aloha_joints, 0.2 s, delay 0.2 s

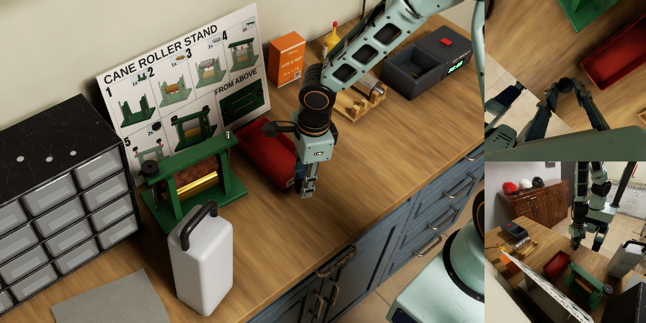R joints 26 35 31 124 -36 30 -27, 421 11 915, 0 0 -100, 87 -50 0, 34. Torso joints 431. Base. Camera -9 615 1876, 45 -44 -77, -68 -73 1
[0.447, 0.606, 0.547, 2.172, -0.632, 0.521, -0.464, 0.25, 0.431, 0.000, 0.000, 0.000]

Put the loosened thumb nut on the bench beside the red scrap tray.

[0.328, 0.659, 0.408, 2.165, -0.614, 0.435, -0.205, 0.00, 0.431, 0.000, 0.000, 0.000]
